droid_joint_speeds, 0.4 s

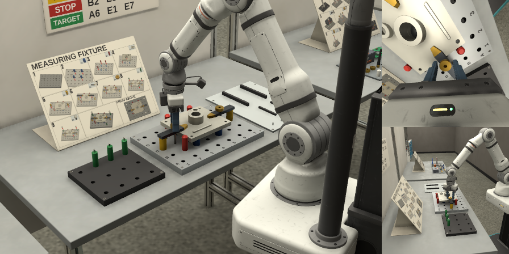R joints 11 29 112 0 40 -53, 541 -90 93, 0 0 -100, -68 73 0, 38. Torso joints 535. Camera -390 1185 949, 49 -72 -48, -83 -56 0

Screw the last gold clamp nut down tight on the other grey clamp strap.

[0.01, 0.00, 0.00, 0.02, 0.00, -2.13, 0.65, 0.000]
